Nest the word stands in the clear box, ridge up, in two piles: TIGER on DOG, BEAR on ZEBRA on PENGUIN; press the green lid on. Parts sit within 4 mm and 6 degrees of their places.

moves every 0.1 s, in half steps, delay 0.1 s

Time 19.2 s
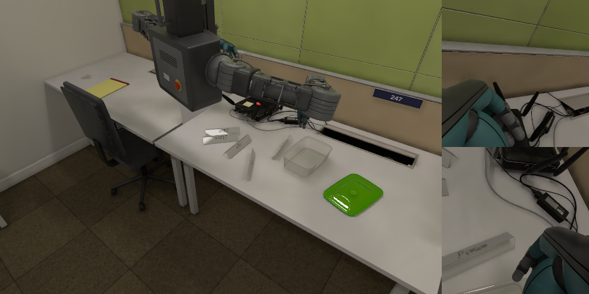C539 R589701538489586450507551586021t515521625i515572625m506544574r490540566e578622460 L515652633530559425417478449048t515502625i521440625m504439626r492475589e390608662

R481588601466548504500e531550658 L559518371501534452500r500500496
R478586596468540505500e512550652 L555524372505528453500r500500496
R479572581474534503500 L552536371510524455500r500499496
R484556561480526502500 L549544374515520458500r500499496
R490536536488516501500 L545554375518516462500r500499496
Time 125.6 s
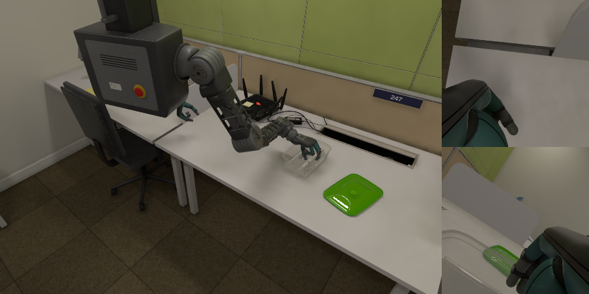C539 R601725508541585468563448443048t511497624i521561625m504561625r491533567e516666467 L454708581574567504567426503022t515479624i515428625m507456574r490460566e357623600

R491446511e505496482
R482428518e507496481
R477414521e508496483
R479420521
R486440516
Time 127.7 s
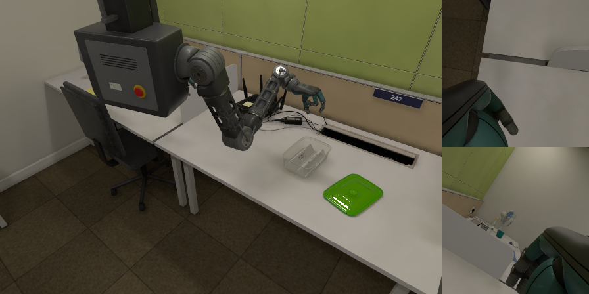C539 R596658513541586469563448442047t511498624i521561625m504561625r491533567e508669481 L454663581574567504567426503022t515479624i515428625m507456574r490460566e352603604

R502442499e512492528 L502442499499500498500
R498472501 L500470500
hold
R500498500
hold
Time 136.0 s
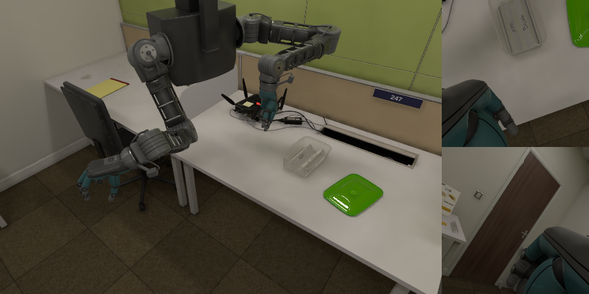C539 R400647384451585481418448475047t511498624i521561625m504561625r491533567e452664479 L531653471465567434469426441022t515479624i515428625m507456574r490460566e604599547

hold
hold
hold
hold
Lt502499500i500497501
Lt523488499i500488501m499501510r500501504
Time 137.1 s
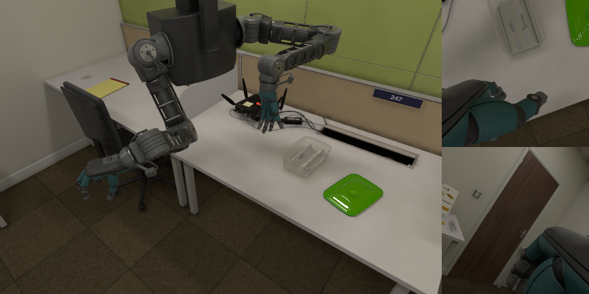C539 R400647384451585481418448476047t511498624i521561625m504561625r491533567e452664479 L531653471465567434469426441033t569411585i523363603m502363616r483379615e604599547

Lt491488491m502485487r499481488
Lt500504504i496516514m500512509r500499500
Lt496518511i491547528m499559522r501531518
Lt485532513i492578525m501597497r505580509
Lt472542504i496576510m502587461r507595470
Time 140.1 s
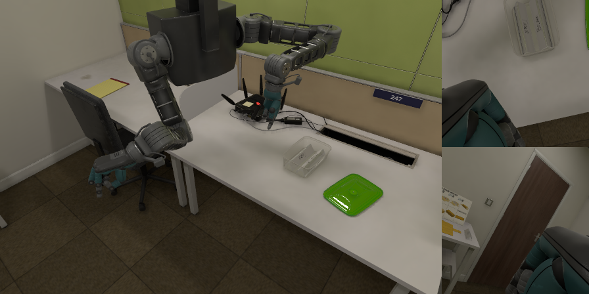C539 R410647387463585462420450466000t521545580i517548625m506544574r490541566e443670490 L539653471470573439488433426000t521456580i517452625m506457575r490460566e605599550

R612504543464436475500e359532603 L582496502544440529500
R616504542464432475500e328512589 L584496503541436528500
R618506541464430477500e308490563 L584496503539432526500
R619506539469430478500e318470542 L586496502534430524500
R621508538471430479500e362464535 L586496502531428522500
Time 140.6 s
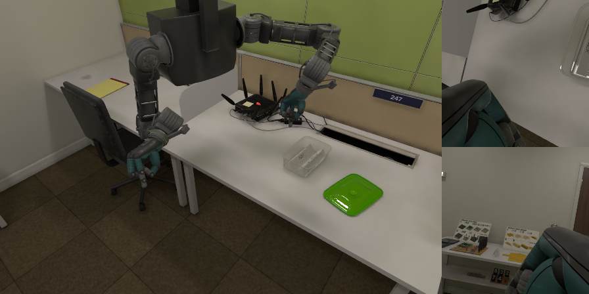C539 R441648396510571430438449440000t521545580i517548624m506544574r490541566e403671509 L560652472481586453546466418000t521456580i517452625m506457575r490460566e606600556

R621506536474432482500e407466531 L588496502527426521500
R623508536477432484500e434472517 L588498504524424520500
R622504534480434487500e446476493 L588498504520424519500
R621504532481436491500e455482467 L590498503518422520500
R621502530484438494500 L590496503514422521500
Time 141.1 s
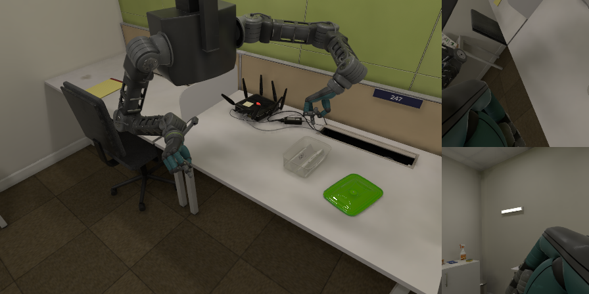C539 R473649405556554437470442424000t521545580i517548624m506544574r490541566e387665510 L583652473492593464592493461000t521456580i517452625m506457575r490460566e608600566

R623502529487440499500 L590496503512422521500
R622500527490442503500 L588498504510422522500
R624500527491444507500e489478376 L588498504511422524500
R626500526494448508500e503472360 L589498506510422526500
R626498526496452514500e523466354 L591498505510424526500
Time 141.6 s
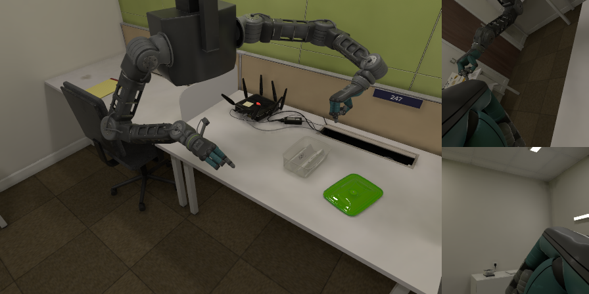C539 R504649414579552466509436424000t521545580i517548624m506544574r490541566e384661485 L605651474495595470595514528000t521456580i517452625m506457575r490460566e608601577

R626498526499456517500e542462357 L591498505510424526500
R629496528501462518500e563458363 L590496503510424528500
R629496528502466520500e583460374 L589498506511424530500
R631496527503470524500 L589500506513426532500
R631496527505476526500 L589500506516426533500
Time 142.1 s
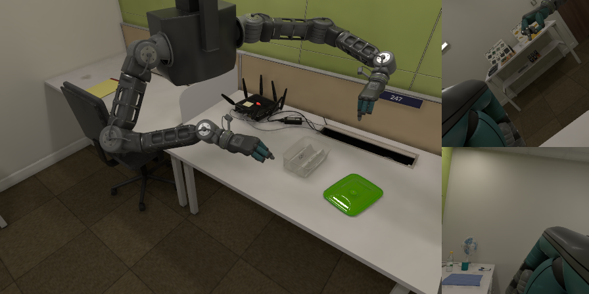C539 R536650423576565492543442431000t521545580i517548624m506544574r490541566e401653455 L627651476488596475552527581000t521456580i517452625m506457575r490460566e607600583

R631494529506482527500 L588498504518428534500
R634494530508486527500 L587498504522428533500
R634494532508492527500e648464466 L586498502526430532500
R632496533508498527500 L584496503528432533500
R630496533508502527500e654454500 L582496504530434533500
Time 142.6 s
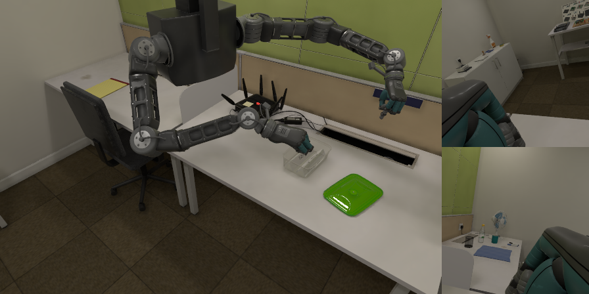C539 R568650431559580504561458433000t521545580i517548624m506544574r490541566e436645443 L648651476472595483489514598000t521456580i517452625m506457575r490460566e608598579

R628496534509506524500e651446513 L574498504529442529500
R623496531508510521500e646444529 L559498502525454522500
R608498529506512519500e629444538 L539500499518468513500
R584500524504512515500e598442530 L519500501510484505500
R556498513503508510500e565450517
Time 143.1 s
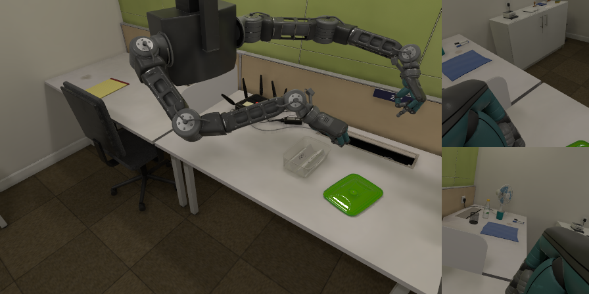C539 R596651439544590507563475426000t521545580i517548624m506544574r490541566e469631450 L661650477461591488454492588000t521456580i517452625m506457575r490460566e608596569

R526498503e531472508 L498500501500500500500
Re509492502
R500500500
hold
hold
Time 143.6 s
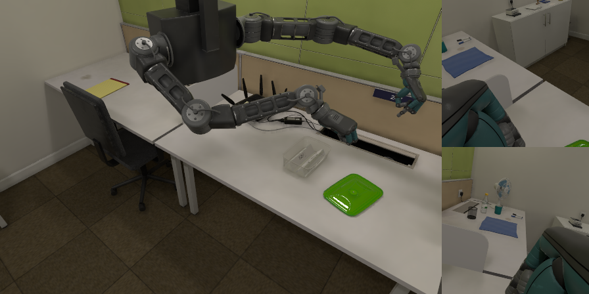C539 R599651440543590506562476425000t521545580i517548624m506544574r490541566e473628450 L661650477461591488454492588000t521456580i517452625m506457575r490460566e608596569

hold
L500502500
R500506500 L500506500
R500514500e500514500 L500514500e499510498
R500524500e500524500 L500524500e499520498
R500532500e502534499 L500532500e499532498
R500538500e500538500 L499538498e499538498
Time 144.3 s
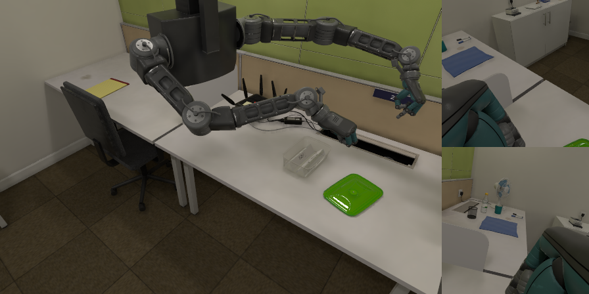C539 R599654440543590506562476425000t521545580i517548624m506544574r490541566e473632450 L661654477461591489454491588000t521456580i517452625m506457575r490460566e608599569

R500548500e500544500 L499548498e499544498
R498556501e499548502 L498556501e499548498
R498548501e499544502 L499548502e500544500
R500538500e500538500 L501538502e500538500
R502534499e502538499 L502534499e500538500
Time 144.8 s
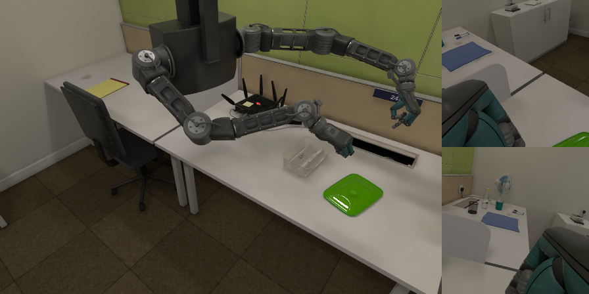C539 R599666440543590506562476425000t521545580i517548624m506544574r490541566e473643451 L661666477461591489454491589000t521456580i517452625m506457575r490460566e608610569

R502542499e502542499 L502540499e499542498
R498544501e500544500 L498546501e500544500
R498542501e500542500 L498544501e500542500
R500540500e500540500 L500540500e500540500
R502540499e502540499 L502538499e499540498
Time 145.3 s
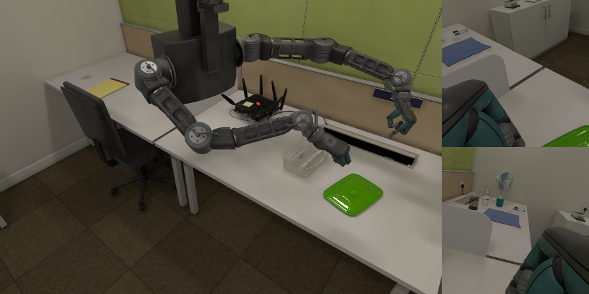C539 R599675440543590506562476425000t521545580i517548624m506544574r490541566e472651451 L661675477461591489454491589000t521456580i517452625m506457575r490460566e608619569

R500544500e502544499 L500542500e499544498
R500544500e500544500 L500544500e500544500
R498544501e500544500 L500544500e500544500
R500540500e500542500 L500542500e500542500
R500540500e500542500 L500542500e500542500
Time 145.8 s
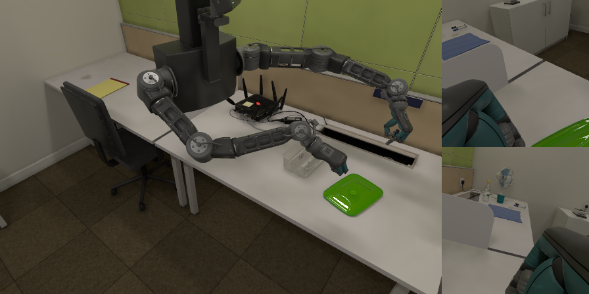C539 R599686440543590506562476425000t521545580i517548624m506544574r490541566e473662451 L661685477461591488454492588000t521456580i517452625m506457575r490460566e608629569

R500542500e502540499 L500542500e500540500
R500542500e502542499 L500542500e500542500
R500544500e500544500 L500544500e500544500
R500544500e500544500 L500544500e500544500
R500542500e500542500 L500542500e500542500
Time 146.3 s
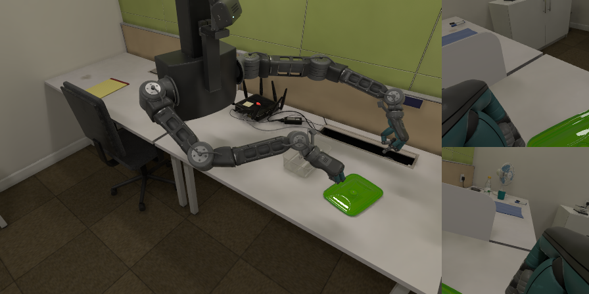C539 R599696440543590506562476425000t521545580i517548624m506544574r490541566e473673451 L661696477461591488454492589000t521456580i517452625m506457575r490460566e608640569

R500542500e500542500 L500542500e500542500
R500540500e502542499 L500540500e500542500
R500542500e502544499 L500542500e500544500
R500544500e500546500 L500544500e500546500
R500546500e500546500 L500548500e500546500
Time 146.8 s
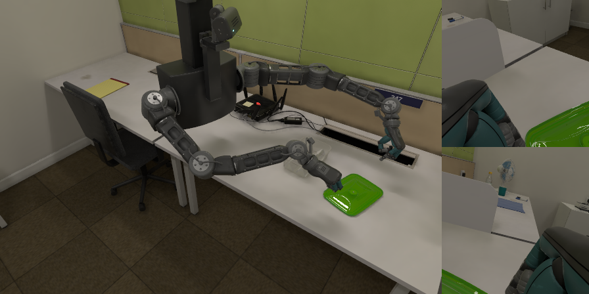C539 R599708440543590506562476425000t521545580i517548624m506544574r490541566e473686451 L661708477461591488454492588000t521456580i517452625m506457575r490460566e608653569

R500546500e500544500 L500546500e500546500
R500544500e500544500 L500544500e500544500
R500544500e500544500 L500544500e500544500
R500544500e500544500 L500544500e500544500
R500540500e502542499 L500540500e500542500
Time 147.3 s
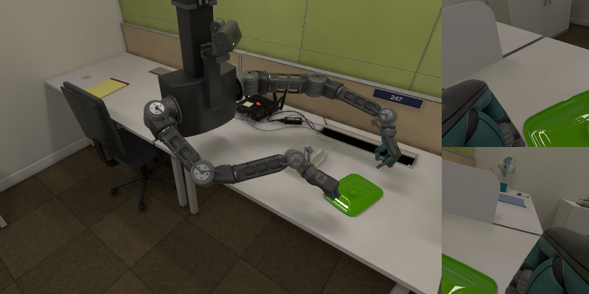C539 R599719440543590506562476425000t521545580i517548624m506544574r490541566e473697451 L661719477461591488454492588000t521456580i517452625m506457575r490460566e608664568

R500532500e501540498 L500532500e501540502
R500524500e501530498 L500522500e501530502
R500514500e502518499 L500514500e500518500
hold
hold
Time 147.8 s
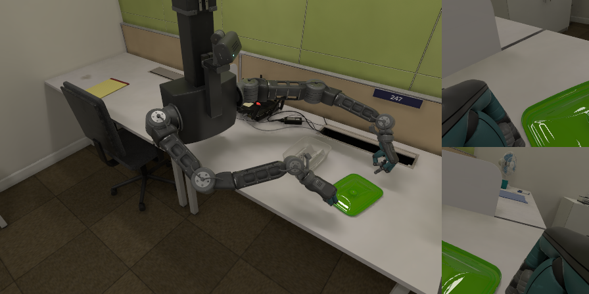C539 R599725440543590506562476425000t521545580i517548624m506544574r490541566e473703450 L661725477461591489454492588000t521456580i517452625m506457575r490460566e608670569

hold
hold
R509524504e506494500 L495522505
R518544505498502501500e514488504 L490544509
R518556505e514488504 L490556507502500499500
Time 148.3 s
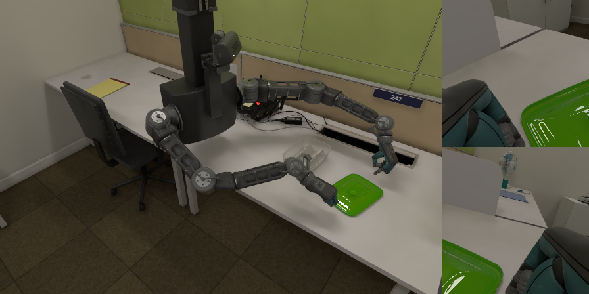C539 R601730440542590506562476425000t521545580i517548624m506544574r490541566e474702451 L660729478461591489454491588000t521456580i517452625m506457575r490460566e608672570

R510548505500500500500e509490502 L492550502
R504540501e504494499 L495540497
R504526499e504494499 L495528495
R502514501e504496499
Li500499500
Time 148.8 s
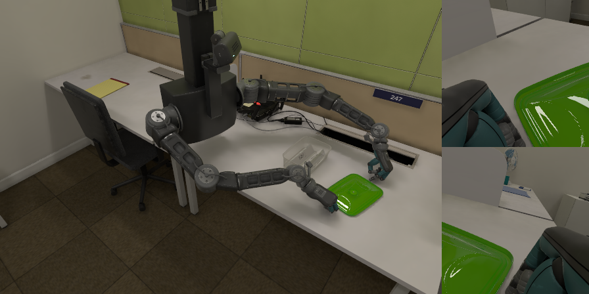C539 R603737441543590506562476425000t521544580i517547624m506544574r490541566e475700451 L659737477461591489454491588000t521456580i518454624m506457575r490460566e608674570

L496508501
Li499497501
Li499496502
R501506504 L492506500
R506504507e509490504 L487500498i499496501
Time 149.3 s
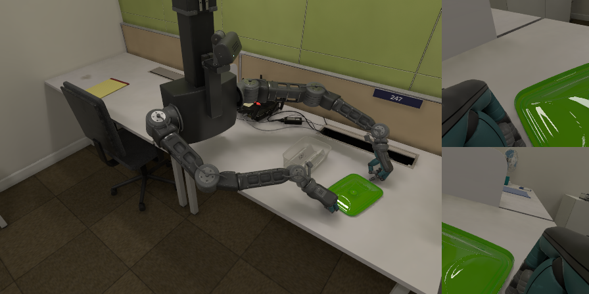C539 R603737441543590506562475425000t521544580i517547624m506544574r490541566e475700451 L659737477461591489454491588000t521456580i518455623m506457575r490460566e608674569

R511502509e514486506 L483498492i499496501
R513502511e516480506 L483496490i499496501
R512500511i500502501 L487496491i500497501
R509500510
Ri499503501
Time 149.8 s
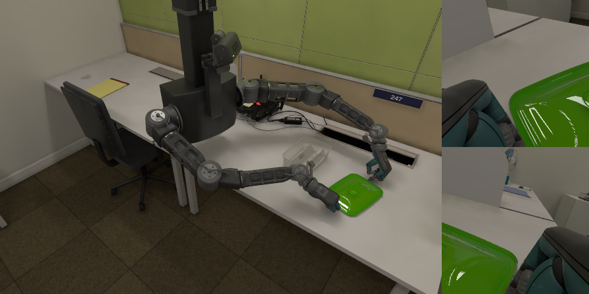C539 R605737441542591505561476425000t521544580i517546624m506544574r490541566e478696451 L657737476462592489454491588000t521456580i517454624m506457575r490460566e608674571

Li499496501
hold
R507498510i499503501 L491494492
R507480510e505482496 L491478492
R507462510e505464488 L490460493i499495502
R507448510i500501500e506452484 L491452490
